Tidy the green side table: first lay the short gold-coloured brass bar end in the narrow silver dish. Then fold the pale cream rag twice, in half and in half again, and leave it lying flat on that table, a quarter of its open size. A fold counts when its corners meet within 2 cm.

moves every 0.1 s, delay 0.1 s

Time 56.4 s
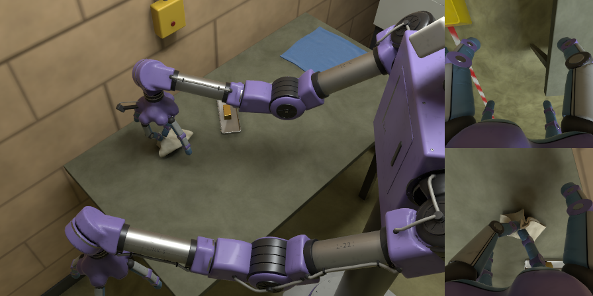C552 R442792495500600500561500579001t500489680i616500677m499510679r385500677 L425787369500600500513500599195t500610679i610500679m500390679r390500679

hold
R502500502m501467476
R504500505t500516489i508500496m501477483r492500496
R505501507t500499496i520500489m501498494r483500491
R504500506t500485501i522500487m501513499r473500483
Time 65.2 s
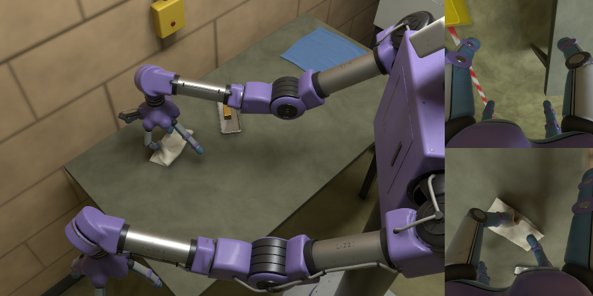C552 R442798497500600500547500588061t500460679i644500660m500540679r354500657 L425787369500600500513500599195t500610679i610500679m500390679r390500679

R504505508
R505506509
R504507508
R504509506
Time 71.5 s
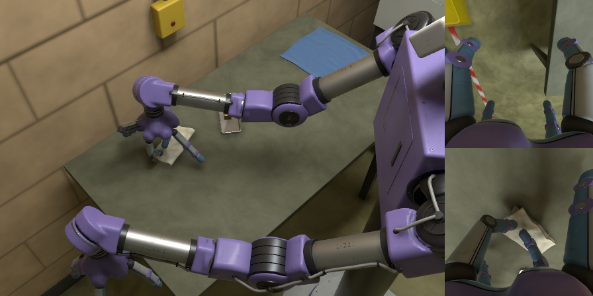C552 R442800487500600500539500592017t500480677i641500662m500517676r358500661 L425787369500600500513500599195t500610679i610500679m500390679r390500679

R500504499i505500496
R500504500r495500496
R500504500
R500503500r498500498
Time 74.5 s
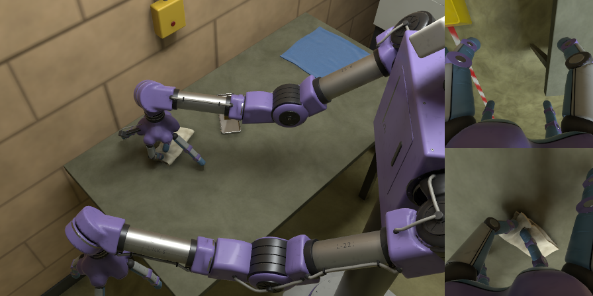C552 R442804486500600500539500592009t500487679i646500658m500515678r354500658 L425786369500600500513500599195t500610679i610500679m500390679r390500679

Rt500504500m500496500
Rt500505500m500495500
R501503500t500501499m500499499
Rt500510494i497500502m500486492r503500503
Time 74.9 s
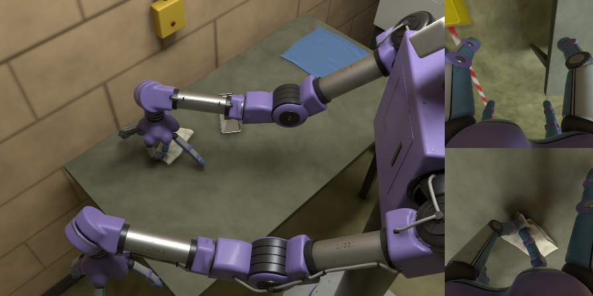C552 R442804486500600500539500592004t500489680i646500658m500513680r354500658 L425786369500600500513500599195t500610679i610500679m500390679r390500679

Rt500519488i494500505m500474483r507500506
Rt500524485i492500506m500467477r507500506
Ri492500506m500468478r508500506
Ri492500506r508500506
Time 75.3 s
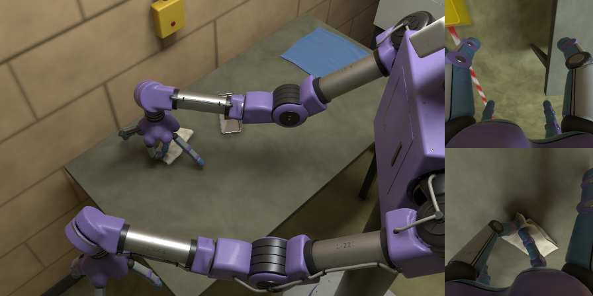C552 R442804486500600500539500592001t500490679i639500663m500511678r360500663 L425786369500600500513500599195t500610679i610500679m500390679r390500679

Ri492500506r508500506
R501504500i492500505r508500505
Ri492500505r508500505
Ri492500505r508500505
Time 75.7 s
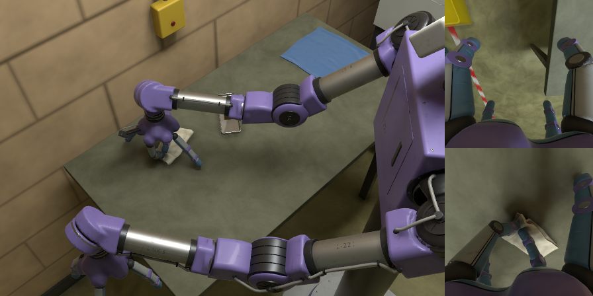C552 R442804486500600500539500592001t500490679i630500669m500511678r370500670 L425786369500600500513500599195t500610679i610500679m500390679r390500679

R500499500500500500500i492500505r508500505
R501493501500501500500i491500505r507500504
R502485503500502500500r504500502
R503477506500503500500i495500502r502500501
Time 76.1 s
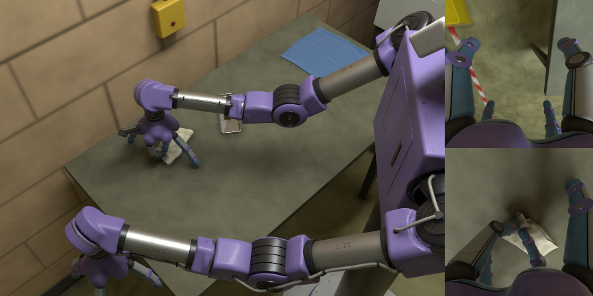C552 R442801487500600500540500592001t500490679i619500676m500510678r379500675 L425787369500600500513500599195t500610679i610500679m500390679r390500679

R504472508i496500501r502500501
R505474510500501499500i497500501r502500501
R504479510
R502488507
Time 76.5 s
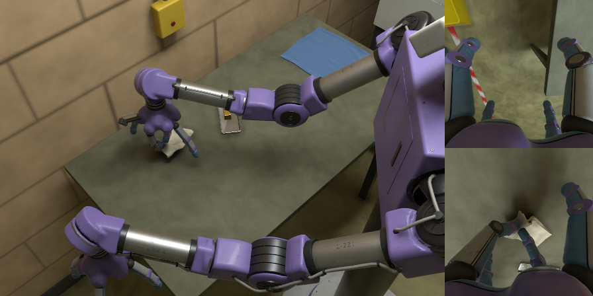C552 R444792490500600500542500591001t500490679i616500677m500510678r381500676 L425786369500600500513500599195t500610679i610500679m500390679r390500679

R501496503r501500500
hold
R500500500r501500500
Rr503500501
R502499503
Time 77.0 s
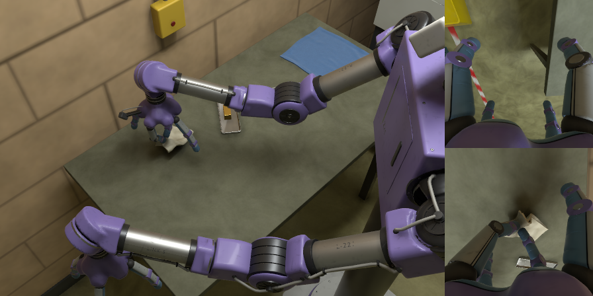C552 R444790491500600500542500591001t500490679i615500677m500510678r382500676 L425786369500600500513500599195t500610679i610500679m500390679r390500679

R505499510
R507502517500501500500
R509509521
R509514520
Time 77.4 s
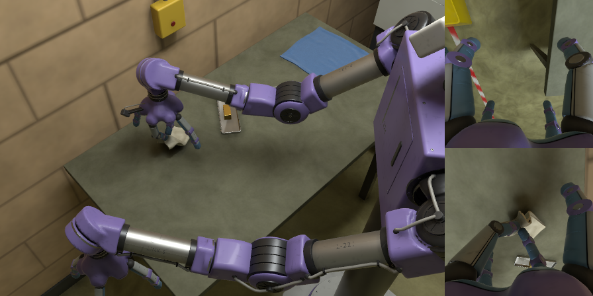C552 R447790496500600500542500591001t500490679i615500677m500510678r385500677 L425787369500600500513500599195t500610679i610500679m500390679r390500679

R508517516
R505516512
R504515509
R503510507
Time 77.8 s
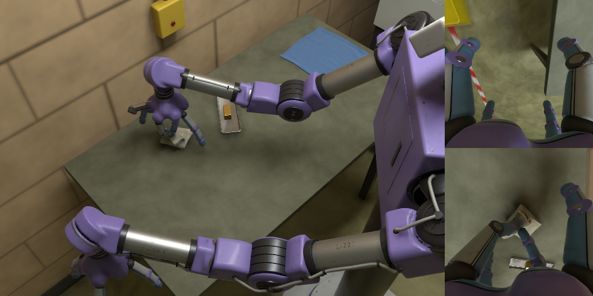C552 R449797502500600500543500591001t500490679i615500677m500510678r385500677 L425787369500600500513500599195t500610679i610500679m500390679r390500679

R502504503
hold
hold
hold
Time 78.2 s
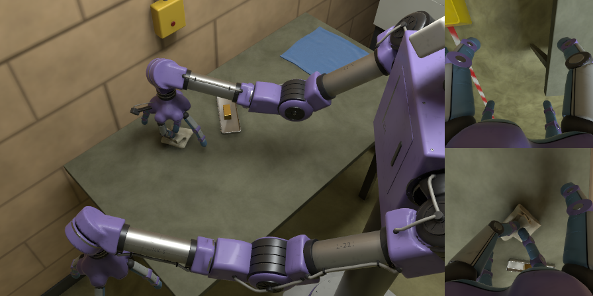C552 R450798504500600500543500590001t500490679i615500677m500510678r385500677 L425787369500600500513500599195t500610679i610500679m500390679r390500679

R500501502
R501501504
R501500504
hold
hold
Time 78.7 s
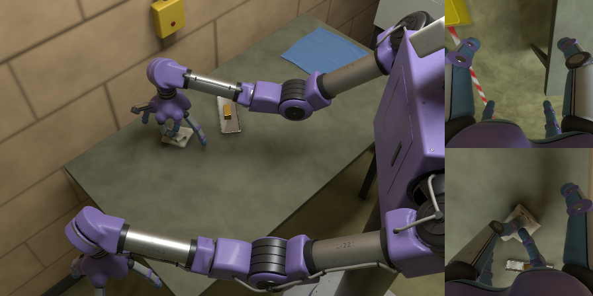C552 R450799505500600500543500590001t500490679i615500677m500510678r385500677 L425786369500600500513500599195t500610679i610500679m500390679r390500679

hold
Rt500518487i503500499m500474481r497500499
Rt500499495i514500493m500495492r485500492
Rt500478499i522500488m500521500r476500486
Rt500469503i517500490m500529502r478500486
Rt500472502i516500489m500533504r484500489
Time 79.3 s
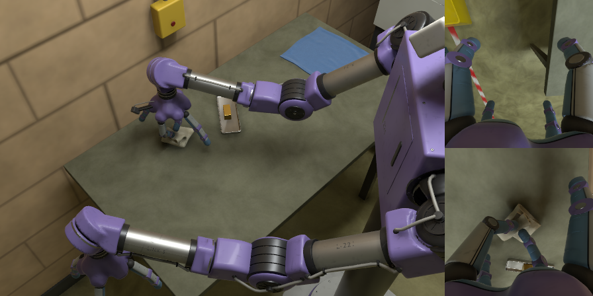C552 R450799505500600500543500590031t500473678i634500667m500523677r364500666 L425787369500600500513500599195t500610679i610500679m500390679r390500679

Rt500486501i510500492m500518502r490500492
Ri510500492m500506500
hold
R500500501t500501500
R501500503
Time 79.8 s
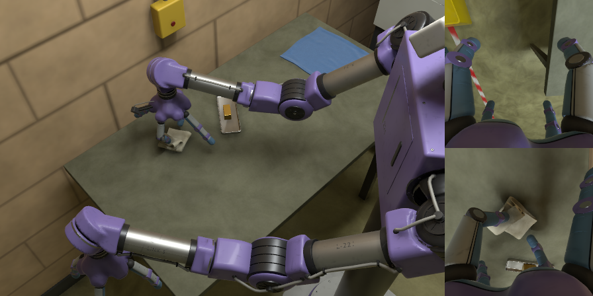C552 R450799505500600500543500590062t500459679i645500659m500540679r355500658 L425787369500600500513500599195t500610679i610500679m500390679r390500679

R503499507
R506497511
R507494515
R508490516
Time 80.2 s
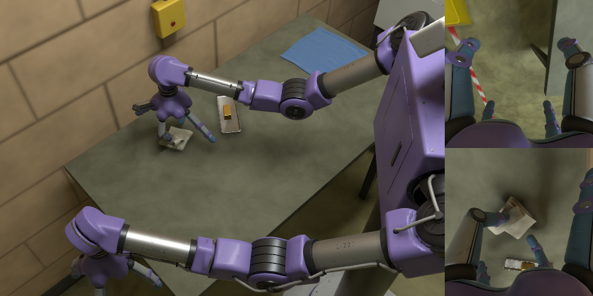C552 R452798508500600500543500591061t500460679i645500659m500540679r354500658 L425787369500600500513500599195t500610679i610500679m500390679r390500679

R507485515
R506480513
R504476508500498500500
R504473502500494501500
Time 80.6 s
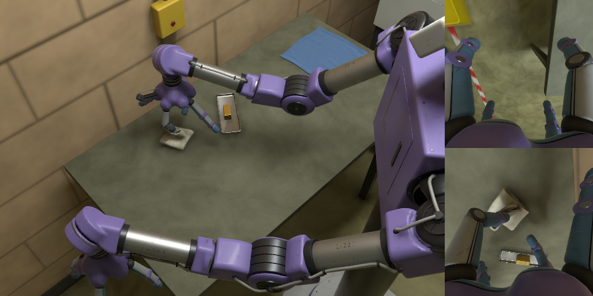C552 R455790514500600500542500591061t500460679i645500659m500540679r354500658 L425787369500600500513500599195t500610679i610500679m500390679r390500679

R506473496499490502500
R509476491499487504500
R512481489499485505500
R512484488498485505500
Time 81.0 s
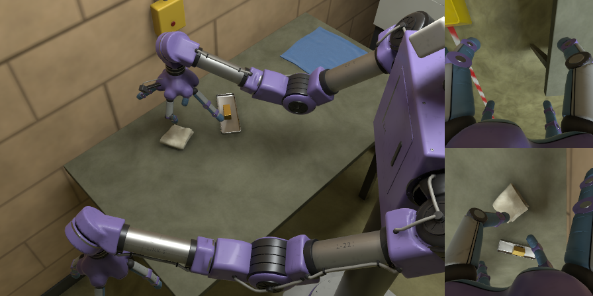C552 R458779511493600499525503597061t500460679i645500659m500540679r354500658 L425787369500600500513500599195t500610679i610500679m500390679r390500679

R511487489498487505500
R510488490499489504500
R509490491500490504500
R507491493499491503500
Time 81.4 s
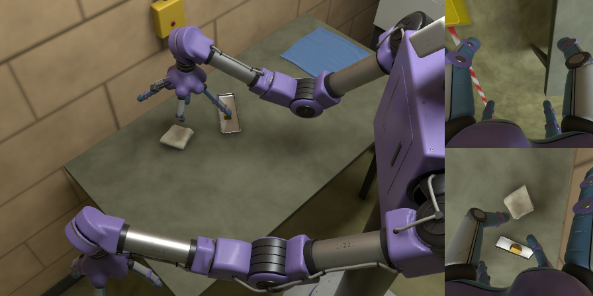C552 R462774508487599496509505599061t500460679i645500659m500540679r354500658 L425786369500600500513500599195t500610679i610500679m500390679r390500679

R506494495499493502500
R503496496499496502500
R502497497500498501500
R501498499500498500500
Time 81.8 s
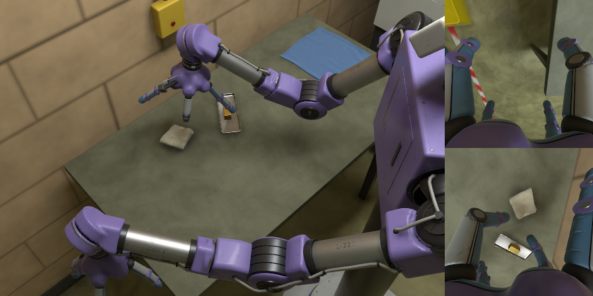C552 R464771505483598495500505600061t500460679i645500659m500540679r354500658 L425787369500600500513500599195t500610679i610500679m500390679r390500679

R501499499
hold
hold
hold
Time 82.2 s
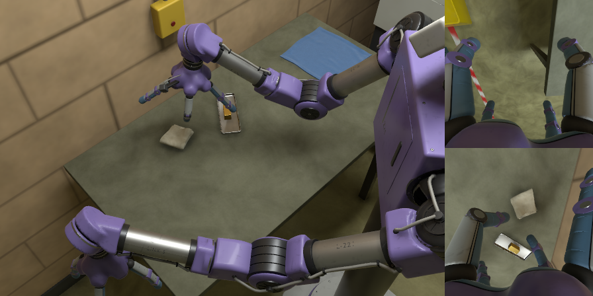C552 R465771505484599494499505600061t500460679i645500659m500540679r354500658 L425787369500600500513500599195t500610679i610500679m500390679r390500679

hold
hold
hold
hold
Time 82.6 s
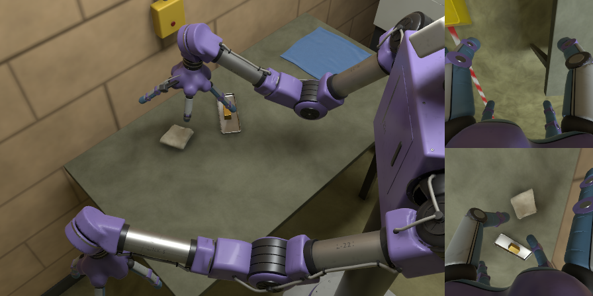C552 R465771505484599494499505600061t500460679i645500659m500540679r354500658 L425787369500600500513500599195t500610679i610500679m500390679r390500679

hold
hold
hold
hold
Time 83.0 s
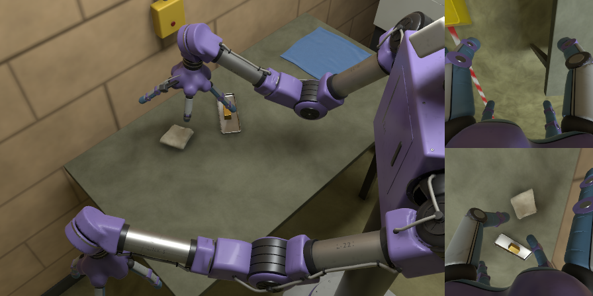C552 R465771505484599494499505600061t500460679i645500659m500540679r354500658 L425787369500600500513500599195t500610679i610500679m500390679r390500679

done
